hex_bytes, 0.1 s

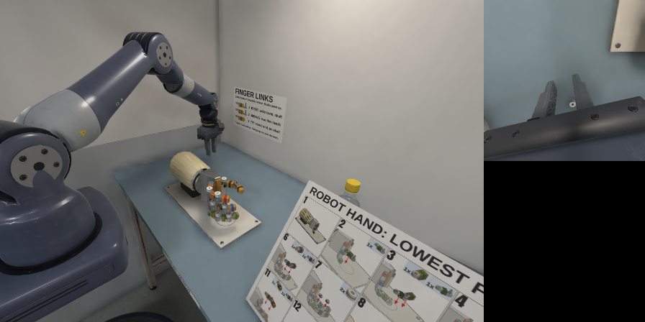R -125 416 896, 3 100 1, -55 2 -84, 27. Base. Camera 500, 1 46 89, 100 -3 0

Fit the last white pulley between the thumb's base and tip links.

6FC7F28477EB7EE894C04800800800
